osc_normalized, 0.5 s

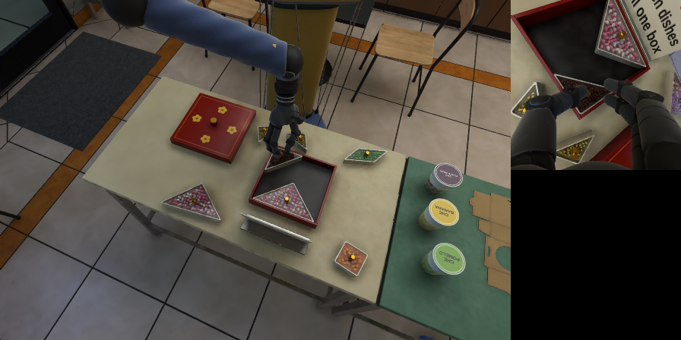R 639 -123 910, 45 0 -89, 52 -81 26, 28, tips 0 -26 176, 15 23 178, -15 26 178. Base. Camera 1228 -213 1817, -48 -1 -88, -1 100 0

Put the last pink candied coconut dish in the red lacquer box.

[0.310, -0.512, 0.027, 0.016, -0.028, -0.502, 0.63, 0.000, 0.000, 0.000, 0.000, 0.000, 0.000, 0.000, -0.006, -0.001, 0.000, 0.000, 0.000]
